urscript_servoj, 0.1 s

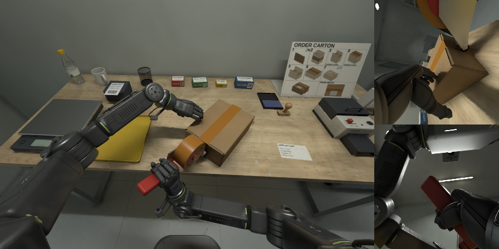R joints 21 16 -81 96 -143 -72 149, 323 109 1064, 60 68 42, -29 -30 91, 0, tips 10 45 90, 20 29 69, 3 27 68, -6 20 66, -17 33 84. L joints 60 23 -61 75 99 -59 -90, 577 -17 990, 39 -35 -85, 42 89 -16, 72, tips 13 3 104, 17 -82 105, 3 -81 105, -11 -82 103, -23 -83 89. Torso joints 785. Base. Head 0 49. Camera 127 2 1453, 66 0 -75, 0 -100 0
servoj([0.3697, 0.2853, -1.4152, 1.6674, -2.4921, -1.2504, 2.5921]) # right
rq_move(255) # right
set_thumb([0.010, 0.045, 0.090]) # right
set_index([0.020, 0.029, 0.069]) # right
set_middle([0.003, 0.027, 0.068]) # right
set_ring([-0.006, 0.020, 0.066]) # right
set_little([-0.017, 0.033, 0.084]) # right
servoj([1.0432, 0.3965, -1.0608, 1.3092, 1.7292, -1.0228, -1.5662]) # left
rq_move(28) # left
set_thumb([0.013, 0.003, 0.104]) # left
set_index([0.017, -0.082, 0.105]) # left
set_middle([0.003, -0.081, 0.105]) # left
set_ring([-0.011, -0.082, 0.103]) # left
set_little([-0.023, -0.083, 0.089]) # left
set_torso([0.785])
set_base([0.000, 0.000, 0.0000])
set_head([-0.0001, 0.8487])

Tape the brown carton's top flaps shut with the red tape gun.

servoj([0.3842, 0.2962, -1.4174, 1.6623, -2.4986, -1.2457, 2.5993]) # right
set_thumb([0.007, 0.067, 0.070]) # right
set_index([0.020, 0.026, 0.063]) # right
set_middle([0.005, 0.023, 0.067]) # right
set_ring([-0.006, 0.019, 0.063]) # right
servoj([1.0466, 0.3883, -1.0752, 1.2954, 1.7104, -1.0222, -1.5666]) # left
rq_move(76) # left
set_index([0.021, -0.071, 0.107]) # left
set_ring([-0.011, -0.081, 0.102]) # left
set_base([0.000, 0.000, 0.0002])
set_head([-0.0016, 0.8487])
